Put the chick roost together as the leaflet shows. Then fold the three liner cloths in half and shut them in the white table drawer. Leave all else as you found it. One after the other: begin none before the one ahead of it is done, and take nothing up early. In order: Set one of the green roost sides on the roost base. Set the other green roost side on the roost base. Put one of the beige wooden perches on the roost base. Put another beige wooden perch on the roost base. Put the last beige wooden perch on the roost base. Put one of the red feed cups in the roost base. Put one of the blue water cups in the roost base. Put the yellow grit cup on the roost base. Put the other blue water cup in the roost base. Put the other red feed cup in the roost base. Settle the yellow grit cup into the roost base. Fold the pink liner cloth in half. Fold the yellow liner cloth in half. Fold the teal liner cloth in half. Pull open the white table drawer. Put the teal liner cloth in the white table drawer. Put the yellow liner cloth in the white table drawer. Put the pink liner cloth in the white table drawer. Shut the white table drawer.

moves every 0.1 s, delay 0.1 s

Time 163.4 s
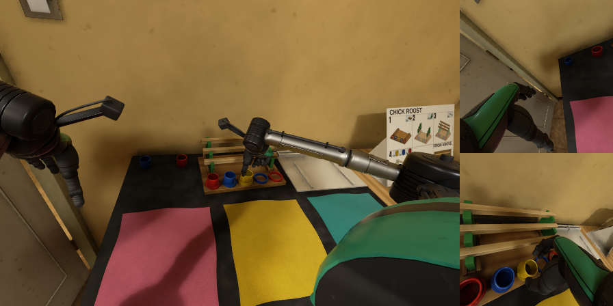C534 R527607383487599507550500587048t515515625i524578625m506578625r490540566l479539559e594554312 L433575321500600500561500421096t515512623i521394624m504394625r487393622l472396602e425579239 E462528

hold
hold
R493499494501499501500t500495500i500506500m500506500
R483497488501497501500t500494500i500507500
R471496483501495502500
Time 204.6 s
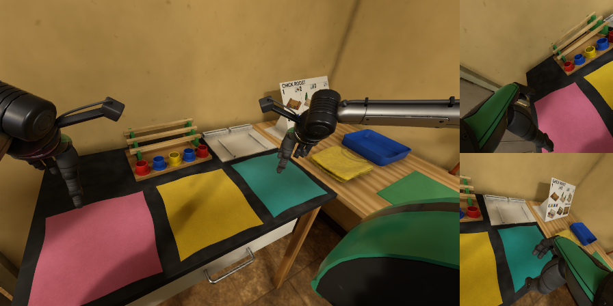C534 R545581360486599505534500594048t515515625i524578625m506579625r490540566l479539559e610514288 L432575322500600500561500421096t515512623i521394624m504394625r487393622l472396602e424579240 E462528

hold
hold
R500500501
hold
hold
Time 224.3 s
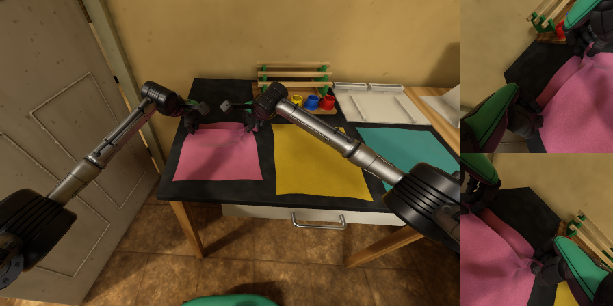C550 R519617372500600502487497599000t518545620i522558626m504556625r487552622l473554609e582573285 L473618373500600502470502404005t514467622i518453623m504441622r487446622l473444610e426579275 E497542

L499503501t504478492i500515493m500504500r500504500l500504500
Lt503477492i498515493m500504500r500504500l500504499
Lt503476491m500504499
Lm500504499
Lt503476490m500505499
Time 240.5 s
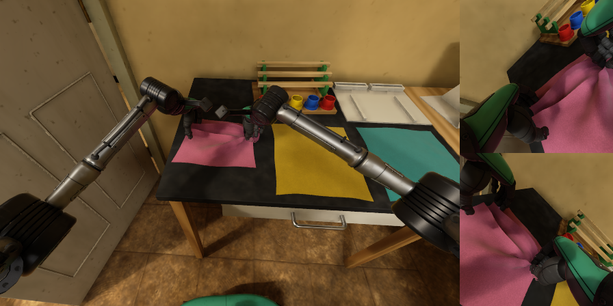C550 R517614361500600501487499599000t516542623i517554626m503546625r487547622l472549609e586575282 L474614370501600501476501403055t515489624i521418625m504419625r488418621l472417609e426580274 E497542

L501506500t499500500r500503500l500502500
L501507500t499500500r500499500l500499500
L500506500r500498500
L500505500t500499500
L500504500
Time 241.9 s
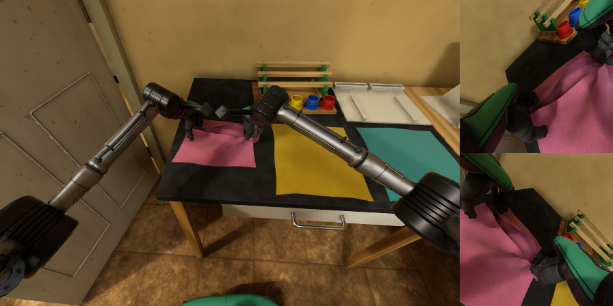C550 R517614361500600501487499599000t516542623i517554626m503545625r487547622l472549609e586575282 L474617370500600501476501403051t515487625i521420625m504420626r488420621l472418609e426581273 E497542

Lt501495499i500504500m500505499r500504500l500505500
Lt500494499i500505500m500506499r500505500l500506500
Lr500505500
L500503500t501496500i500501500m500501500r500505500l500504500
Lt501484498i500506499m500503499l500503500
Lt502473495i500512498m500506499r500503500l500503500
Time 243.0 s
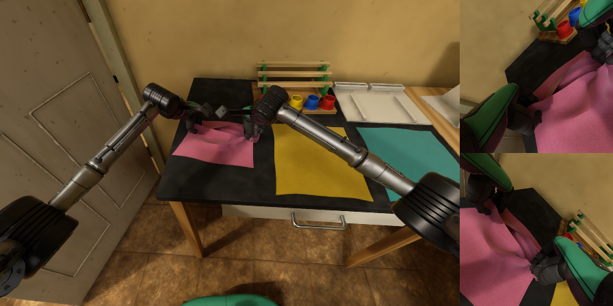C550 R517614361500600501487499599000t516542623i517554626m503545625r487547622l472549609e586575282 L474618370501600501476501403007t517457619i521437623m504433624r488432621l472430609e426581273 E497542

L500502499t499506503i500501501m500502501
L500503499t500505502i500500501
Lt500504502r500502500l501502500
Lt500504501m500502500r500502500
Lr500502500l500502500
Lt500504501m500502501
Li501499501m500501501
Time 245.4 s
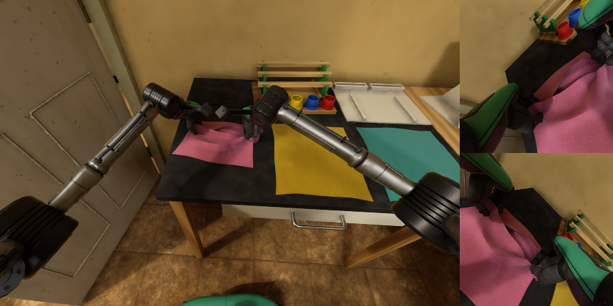C550 R517614361500600501487499599000t516542622i517554626m503545625r487547622l472549609e586575282 L474617370501600502476502403005t517461623i521441625m504439626r488445622l472443609e426581273 E497542

Lt501486495i499509497m501507498
Lt502477489i499514494m501509496
Lt502477489i499514494m500510496r500501500
Li499515494
hold
Lr500501500l500501500
Lm501510496
L498504499
hold
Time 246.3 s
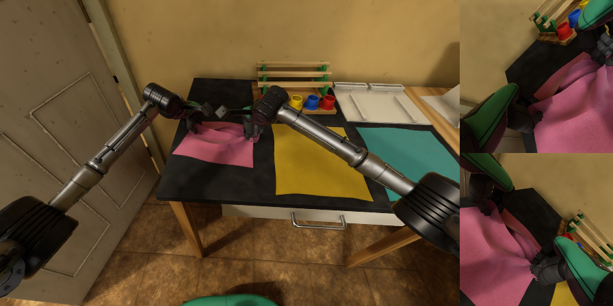C550 R517614361500600501487499599000t516542622i517554626m503545625r487547622l472549609e586575282 L475617370501600502476502403002t517458622i520442625m504441626r488447622l472445609e426581273 E497542

hold
Li500516494r500501500
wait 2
Lt501478490l500501500
R500500501 L497502498498501501500
R500499504499498500500 L496498496497501501500
R501497505499497500500 L495493496497501501500i498517494m501511496r500501500
R501493505 L496489497
R501488504 L497484497t500479490r500501500l500501500
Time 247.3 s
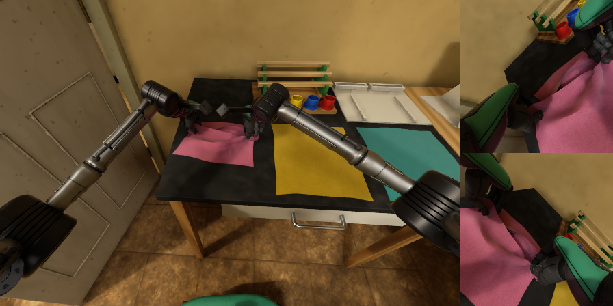C550 R517614362500600500485500599000t516542622i517554626m503545625r487547622l472549609e585575282 L474616369500600499475499403000t519456622i522442625m504442625r488448622l472446609e426581273 E497542

R501483503 L498480497i498518493m500509496r500501500
R501479503 L499477497t500478489m500509496r500501500l500501500
R501475503 L499475497l500501500
R501472503 L499473498t501477489r500501500
R501471503 L499470498
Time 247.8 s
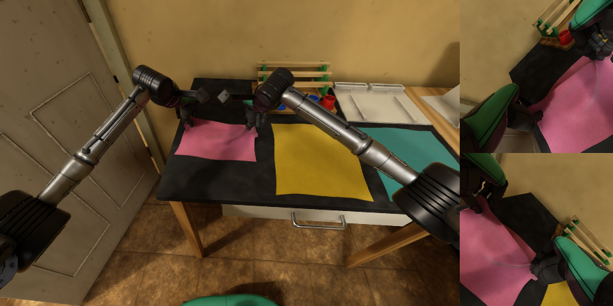C550 R518605364500600500484500599000t517542622i517554626m503545625r487547622l472549609e585572284 L473606368500600499474499403000t518457622i520443626m504444625r488449622l472447609e424578274 E497542

R501470503 L499470498
R501469502 L499469498m500509496
R500469500e500486508 L499470499
R501471500 L500471499l500501500
R501473500 L500473500
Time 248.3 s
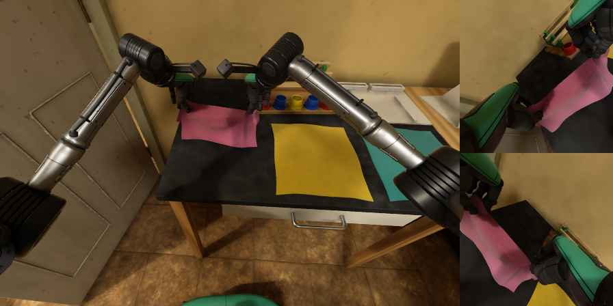C550 R518590365500600500484500599000t517542622i517554626m503545625r487547622l472549609e585566288 L472591367500600499475499403000t518457622i520442626m503444626r488450622l472448609e423574278 E497542

R501477500 L500477500r500501500
R500484500 L499484500
R501492500 L500492500
hold
L500500500
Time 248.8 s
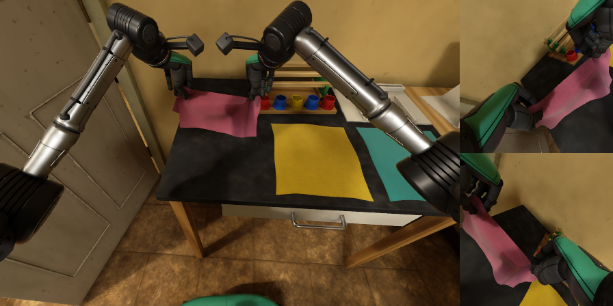C550 R518580366500600500484500599000t517542622i517554626m503545625r487547622l472549609e584562290 L472581367500600499475499403000t518457622i520442626m503444626r488451622l472449609e424570281 E497542

hold
hold
hold
hold
hold
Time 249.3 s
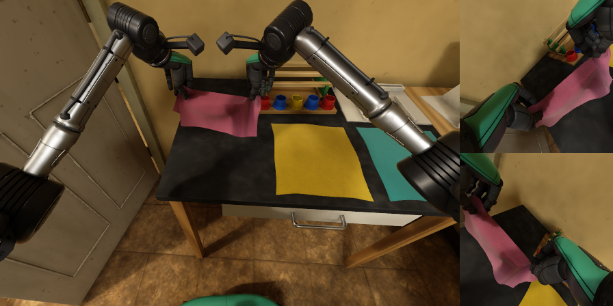C550 R519580366500600500484500599000t517542622i517554626m503545625r487547622l472549609e584562290 L472581367500600499474499403000t518457622i520442626m503444626r488451622l472449609e424570281 E497542

hold
hold
hold
hold
hold
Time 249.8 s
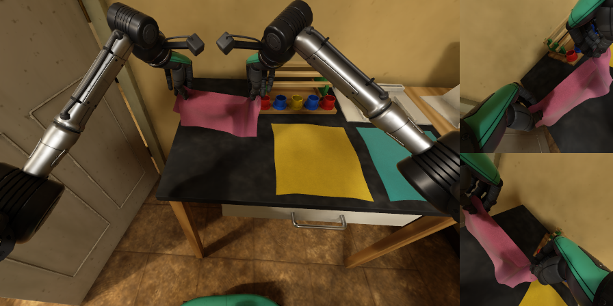C550 R519580366500600500484500599000t517542622i517554626m503545625r487547622l472549609e584562290 L472581367500600499474499403000t518457622i520442626m503444626r488451622l472449609e424570281 E497542

R500506496 L501509497501500500500
R500513492501499500500 L501520494502500500500
R500521486503499500500 L500531488504500500500
R499523481506500500500 L500533483506500500500
R498524475508500499500 L499531477508500500500
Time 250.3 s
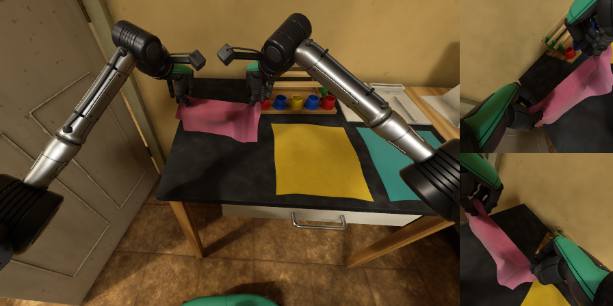C550 R519585363500600502483498599000t517542622i517554626m503545625r487547622l472549609e586565288 L473588365500600502474501403000t518457622i520442626m503444626r488451622l472449609e422574277 E497542

R498523471509500499500i503482493 L498525474509500500500
R498522469509500499500 L498522471510500499500e478517465
R498522468509500500500 L499521470510500499500
R498521468510500500500t501523489 L499521470509500499500
R499522468510500499500i499483492e515510479 L499520471509500500500
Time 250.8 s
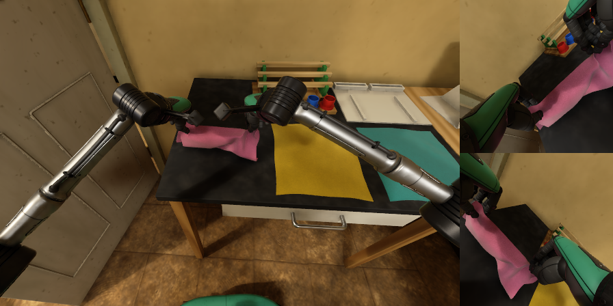C550 R518597349501598518484483597000t518542623i520553626m503545625r487547622l472549609e595573277 L472602352500598518475518405000t518457622i520442626m503444626r488451622l472449609e412585259 E497542

R499521468509500499500 L498518472509500500500
R498520469509500499500 L498517472509500499500
R498519469509500500500 L498515473509500499500
R498518470509500500500 L498514473509500500500
R498516472509500500500 L499510475509500500500
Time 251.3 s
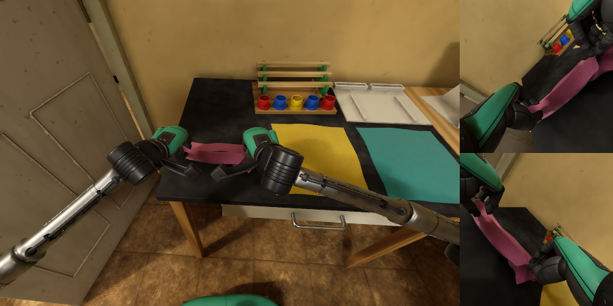C550 R517607334502594534483466593000t519542623i523553626m503544624r487547622l472549609e602579266 L471610338501594534475533409000t518457622i520442626m503444626r488451622l472449609e405590240 E497542

R499514475508500499500 L500506478508500500500
R499510479506500499500 L500503483506500500500
R499507484505500499500 L499501488505500500500
R499504489e502501497 L499500494
R500502494501500500500
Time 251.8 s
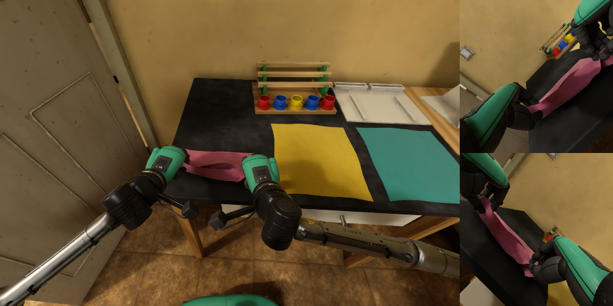C550 R516613322502589546483455587000t519542623i523553626m503544624r487547622l472549609e603583258 L471613328502589546475545414000t518457622i520442626m503444626r488451622l472449609e402591227 E497542

hold
hold
hold
hold
hold
R500497499t499520491i497486494m502497498r500502501l500502500 L501497500500500499500t501480491i500516494m501507497r499498500l500498501
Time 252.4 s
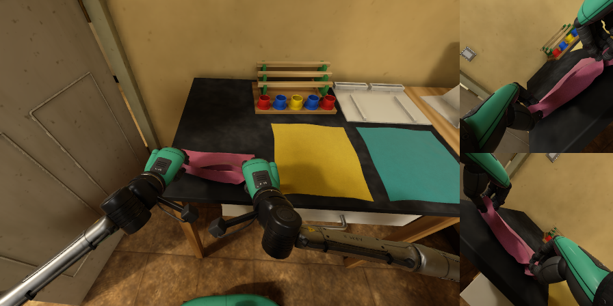C550 R516613321502588547483454587000t519542623i523553626m503544624r487547622l472549609e604582258 L471613328501588547475546415000t518457622i520442626m503444626r488451622l472449609e402590226 E497542

R501494498t497502498i498501499m501511501r499511501l497511502 L501495499t499498498i501502498m501496499r499489501l498490502
R501492496t496481501i499518500m499530503r498531503l498523502 L500493496t497521502i500487500m501483500r500479501l499476501
R500491493499500500500t496471502i499522500m500533501r499531501l501529500 L500491493t497531503i500481500m501477500r500476500l500474500
R500488491t498473502i500518500r501520499 L499488490499500500500t498529502i500482500r501484499e492493499
R502484491498500500500i500513499m501511498r502508497 L497484487498500500500t500515500i500488499m500490499r501491499l502491498
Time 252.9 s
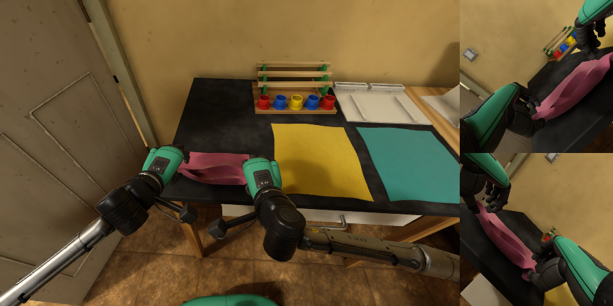C550 R517610318502589546483455587036t515522624i521572626m504574626r486577624l471575611e604582258 L471610326502588547475546415037t515479625i521428626m504425626r487428623l471424611e401590226 E497542

R506477493495500501500t500495500m500503499r501502498l501505499 L494477487495500500500t500504500m500497500r500493499l501496499
R511472496491500501500t500499500i500504500m500501500 L491472489491500500500i500497500l501497499
R514474501490500500500 L487469496488500501500
R510485503 L485471502487500501500
L490481503491500501500
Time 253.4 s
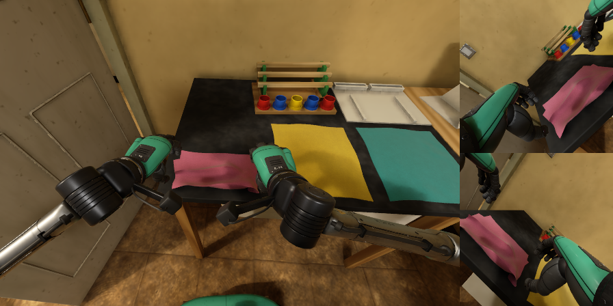C550 R521599316502593536483465592053t515513624i521580625m504580625r487581621l473583610e608578259 L466598321502594534475534409052t515487625i521420625m504420626r487419621l473417609e395584230 E497542

L496492501
hold
hold
hold
B499495499
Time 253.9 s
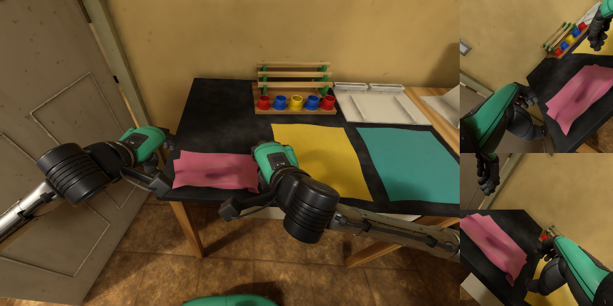C550 R522599316502593536483465592052t515513624i521580625m504580625r487581621l473583610e608577260 L465594321501596529475529407052t515487625i521420625m504420626r487419621l473417609e394581234 E497542

B497487497
B494477494
B491469492
B489461490
B487455489
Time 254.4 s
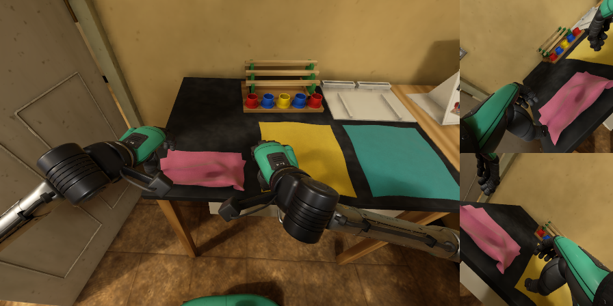C550 R522599316502593536483465592052t515513624i521580625m504580625r487581621l473583610e606577260 L465594321501596529475529407052t515487625i521420625m504420626r487419621l473417609e392581234 E497542

B486450488
B486448487
B486448486
B486449487
B486452488
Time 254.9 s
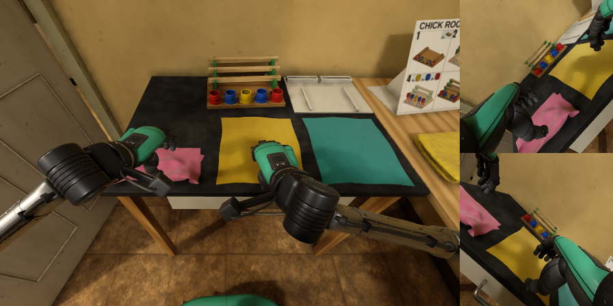C550 R521599316502593536483465592052t515513624i521580625m504580625r487581621l473583610e605577261 L465594321501596529475529407052t515487625i521420625m504420626r487419621l473417609e391581234 E497542

B488458489
B490465491
B493472493
B495481496
hold
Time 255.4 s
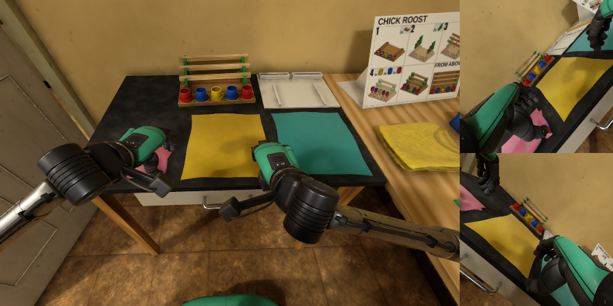C550 R521599316502593536483465592052t515513624i521580625m504580625r487581621l473583610e606577260 L465594321501596529475529407052t515487625i521420625m504420626r487419621l473417609e392582234 E497542

hold
hold
hold
hold
hold
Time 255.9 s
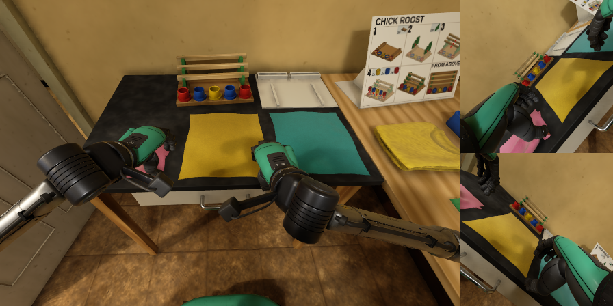C550 R522599316502593536483465592052t515513624i521580625m504580625r487581621l473583610e608577260 L465594321501596529475529407052t515487625i521420625m504420626r487419621l473417609e394581234 E497542

hold
hold
R500501508498500500500t500498500i500502500m500502500r500502500l500502500 L501502507498499500500t500502500i500499500m500498500r500498500l500499500
R501502518495501501500t500493500i500508500m500508500r500508500l500507499 L504505515496497499500t500507500i500493500m500493500r500493500l500493500
R503504530493502501500t500487500i500513500m500513500r500513500l500510498 L506508526494496499500t500512499i500487500m500487500r500487500l500492499
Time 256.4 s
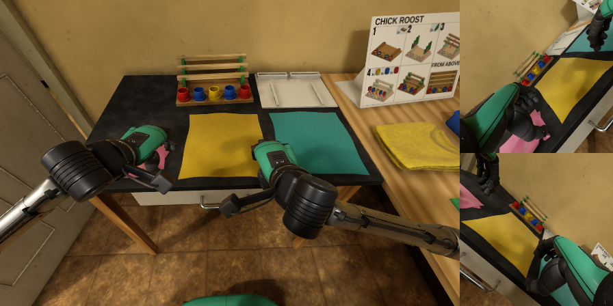C550 R522599319502594534483467593055t515512624i521582625m504581625r487582622l472585609e608577260 L465595323501596528476527407054t515488625i521419625m504419626r487418621l473416609e395582236 E497542

R503506538491502502500t500484500i500513500m500516500r500514500l500512496 L507510534492495499500t500516499i500486500m500484499r500486500l500490497
R503507541489502502500t501485500i500513500m500517500r500514500l500513494 L508510537491494499500t500516499i500483499m500483499r500486500l500490496
R504506542489502502500t500487498i500510499m500513499r500513500l500511495e489495519 L509510536492494499500t500514499i500487499m500486500r500487500l500490496
R503506541490501502500r500509500l500506497 L509511535492494498500m500492500
R503505541490502502500t500496499i500505499m500503500 L509511535492494498500r500495500l499493496
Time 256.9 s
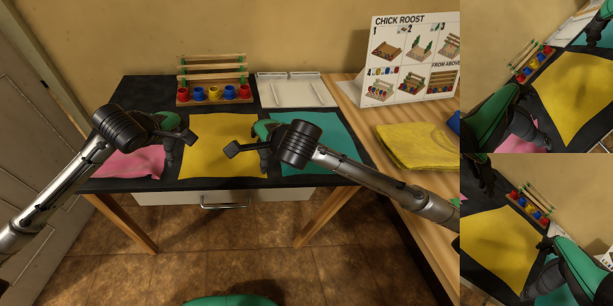C550 R523603337500599517487484598096t515490624i521602625m504605625r487604622l472603603e603576268 L469601339501599513486513402096t515511623i521395624m504395625r487396622l473402605e407587251 E497542

R503506542490502502500l500501500 L508511535492493499500
R504507542491502502500 L507512535492494499500
R503515535494501501500 L504519530495496499500
R501523527497501500500 L502525522498498499500
R500525517499500500500 L500524515500499500500
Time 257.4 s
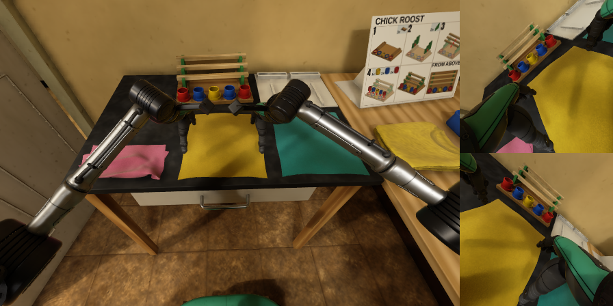C550 R524608356498600501490499600096t515488623i521606624m504607625r487607622l472603603e594575277 L472609356503600500495500400096t515512623i521396625m504394625r487393622l473399604e420586265 E497542

R500520511 L499518510
R500512505 L499510505
hold
hold
hold
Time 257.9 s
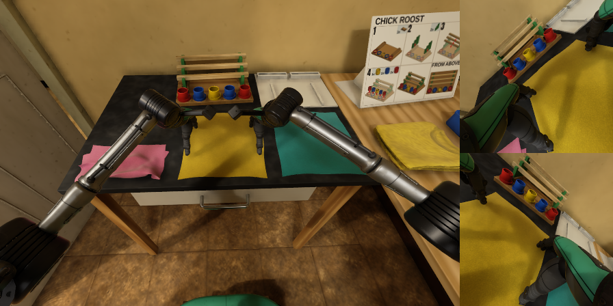C550 R524615361498600500490499600096t515488623i521606624m504607625r487607622l472603603e590576278 L472615360503600500495500400096t515512623i521396625m504394625r487393622l473399604e423586266 E497542

hold
hold
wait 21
R500500500 L501500500
R500503500 L503503500
R501507500500501500500 L506506501
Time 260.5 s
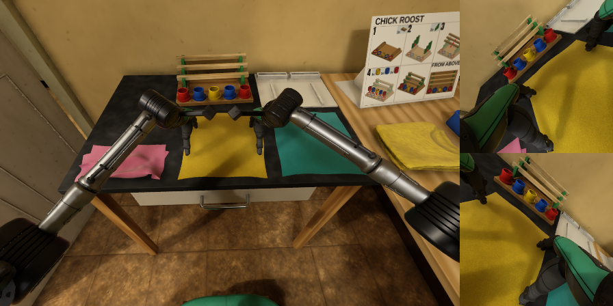C550 R524615361498600501490499600096t515488623i521606624m504607625r487607622l472603603e590576278 L472615360503600500495501400096t515512623i521396625m504394625r487393622l472398604e423586266 E497542

R501508499 L505508500
R500507499 L502507500
R500505500 L500506499
R500505500 L500506500
L500505500
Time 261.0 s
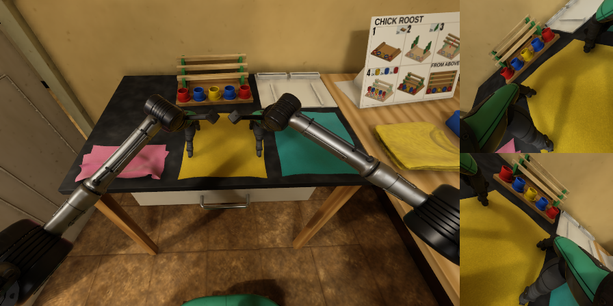C550 R524618361498600502491498600096t515488623i521606624m504607625r487607622l472603603e590577278 L474618360503600501495501400096t515512623i521396625m504393625r487393622l472398603e424587266 E497542

hold
Rm500499500 Lm500500501
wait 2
Rt500505501i500491501m500493500r500495500l500495503 Lt500489502i500505501m500507501r500506500l500505503
Rt500511501i500485501m500488500r500489500l500491505 Lt500484502i500511501m500512501r500511500l500510505
Rt500512502i500486501m500486501r500489500l500490505 Lt500483501i500510500m500513500r500512500l500510505
Rt500517501i500488500m500499501r500489500l500490504 L499505500t501486501i500507499m500512500r500512500l500511503
